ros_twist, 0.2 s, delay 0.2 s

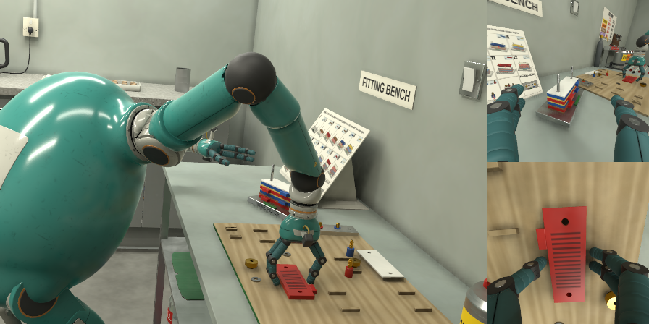R 250 -512 26, 0 0 -100, -80 60 0, 64, tips 0 -41 146, 12 40 147, -12 40 147. L 621 19 129, 18 -98 -9, -98 -18 0, 126, tips 0 75 145, 12 -74 147, -12 -74 147. Base. Camera -782 -1230 583, 73 64 -24, 67 -73 11

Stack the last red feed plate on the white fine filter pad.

right_twist: {linear: {x: 0.002, y: -0.001, z: 0.000}, angular: {x: 0.00, y: 0.00, z: 0.00}}
right_gripper: {position: 0.053}
right_thumb: {thumb_x: 0.000, thumb_y: 0.013, thumb_z: 0.000}
right_index: {index_x: 0.000, index_y: -0.008, index_z: 0.000}
right_middle: {middle_x: 0.000, middle_y: -0.010, middle_z: 0.000}
left_twist: {linear: {x: 0.000, y: 0.000, z: 0.000}, angular: {x: 0.00, y: 0.00, z: 0.00}}
left_gripper: {position: 0.126}
left_thumb: {thumb_x: 0.000, thumb_y: 0.000, thumb_z: 0.000}
left_index: {index_x: 0.000, index_y: 0.000, index_z: 0.000}
left_middle: {middle_x: 0.000, middle_y: 0.000, middle_z: 0.000}
cmd_vel: {linear: {x: 0.000, y: 0.000}, angular: {z: 0.00}}
